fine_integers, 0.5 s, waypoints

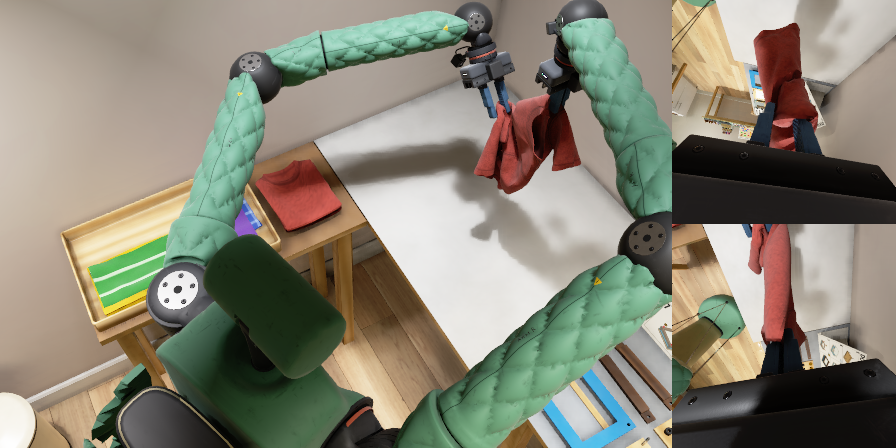R 858 -46 556, 0 0 -100, 94 -35 0, 3. L 901 98 412, -23 -63 -74, 94 -35 0, 25. Base. Camera -186 -426 1620, 41 40 -82, 67 -75 -4
85766,-4598,55613,25822,17846,-10,276,90073,9850,41172,21354,14851,-8168,2547,0,0,0

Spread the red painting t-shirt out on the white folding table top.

85763,-4669,55614,25820,17885,-26,401,90108,9858,41212,21418,14791,-8192,4545,-6,2,6
